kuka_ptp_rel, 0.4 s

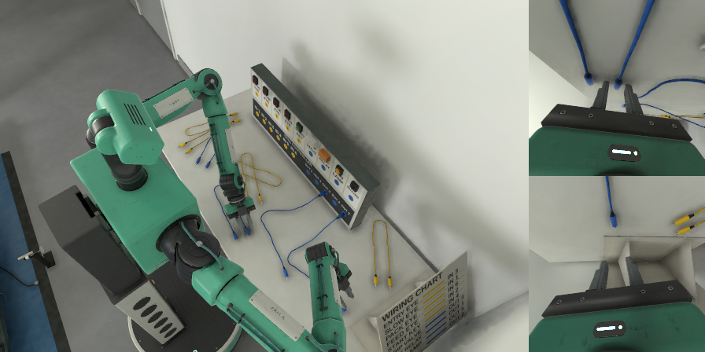R joints 78 83 -108 125 40 -94 133, 405 -543 916, 10 -64 -77, 99 16 -1, 33. L joints 90 8 -137 114 31 -11 42, 340 -90 821, -17 -62 -77, 97 -25 0, 29. Torso joints 690. Base. Camera -26 -627 2127, 37 43 -82, 77 -64 0

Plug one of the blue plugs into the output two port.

L: PTP_REL {A1 -0.52, A2 -0.08, A3 -0.03, A4 -0.44, A5 -0.19, A6 0.00, A7 -0.14}
